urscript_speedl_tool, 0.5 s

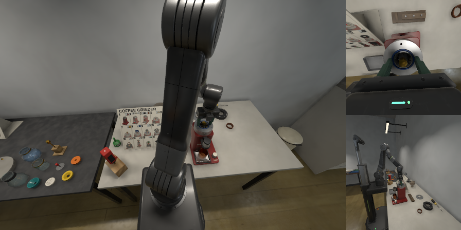R 186 568 472, 0 100 3, 100 0 8, 62. Base. Camera 817, 0 72 69, 100 0 0

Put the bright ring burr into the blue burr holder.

speedl(in_tool([0.007, 0.002, -0.050, 0.01, -0.01, -0.02]), a=5)
rq_move(88)
set_base([0.000, 0.000, 0.000])
